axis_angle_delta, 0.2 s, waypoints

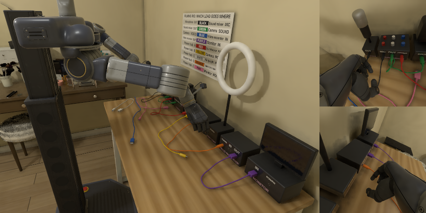R 553 -221 82, 29 2 -96, 7 -100 0, 14, tips 15 27 124, 16 67 126, 7 44 74, -10 40 66, -21 39 60. L 447 343 101, 11 -29 -95, -76 -64 11, 9, tips 17 -29 107, 18 -64 108, 6 -44 74, -10 -40 66, -21 -39 59. Base. Camera 131 -900 567, 27 87 -43, 96 -29 0

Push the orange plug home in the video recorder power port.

right position: 0.3 -1.9 -0.4; rotation: 0.33 0.94 0.07 0.5; gripper: 1.3; thumb: -0.1 0.0 0.0; index: 0.0 0.0 0.0; middle: -0.1 0.0 0.0; ring: 0.0 0.0 -0.1; little: 0.0 0.0 0.0
left gripper: 0.9; thumb: 0.0 0.0 0.0; index: 0.0 0.0 0.0; middle: 0.0 0.0 0.0; ring: 0.0 0.0 0.0; little: 0.0 0.0 0.0
base: 0.0 0.0 0.0
